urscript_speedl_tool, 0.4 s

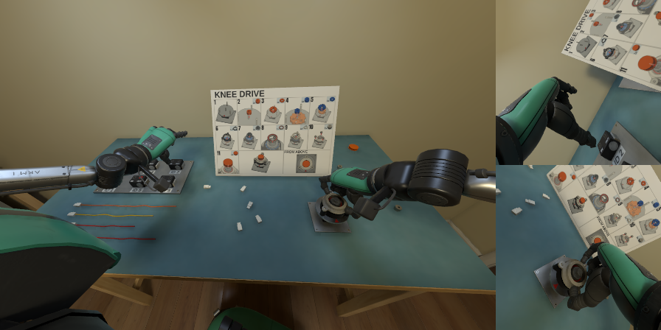R 216 380 254, 8 100 3, -43 1 90, 34, tips 15 14 111, 15 80 111, 6 45 63, -11 43 56, -22 42 51. L -254 319 450, -7 70 71, -51 59 -63, 69, tips 15 12 123, 15 -101 125, 7 -43 75, -10 -40 66, -21 -39 60. Base. Head 22 36. Camera 450, -3 68 74, 100 5 0

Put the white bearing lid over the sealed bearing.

speedl(in_tool([0.001, 0.000, 0.008, 0.00, 0.00, 0.00]), a=5) # right
rq_move(204) # right
set_thumb([0.000, 0.000, 0.000]) # right
set_index([0.000, 0.000, 0.000]) # right
set_middle([0.000, 0.000, 0.000]) # right
set_ring([0.000, 0.000, 0.000]) # right
set_little([0.000, 0.000, 0.000]) # right
speedl(in_tool([0.000, 0.000, 0.000, 0.00, 0.00, 0.00]), a=5) # left
rq_move(70) # left
set_thumb([0.000, 0.000, 0.000]) # left
set_index([0.000, 0.000, 0.000]) # left
set_middle([0.000, 0.000, 0.000]) # left
set_ring([0.000, 0.000, 0.000]) # left
set_little([0.000, 0.000, 0.000]) # left
set_base([0.000, 0.000, 0.000])
set_head([0.00, 0.00])
